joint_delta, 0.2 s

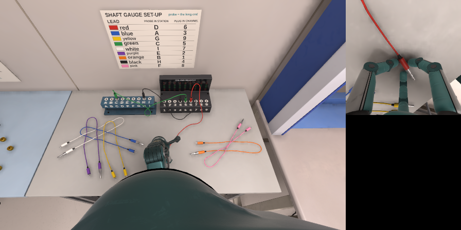R joints -2 -12 122 -10 -72 -166, 372 -9 875, 0 0 -100, -98 22 -1, 28, tips 0 -22 152, 19 11 152, -19 11 152. Torso joints 752. Base. Camera 99 -15 1635, 55 -11 -83, -20 -98 0

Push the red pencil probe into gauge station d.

R500500496501500501498t500502500i499499500m502499501 B500500500
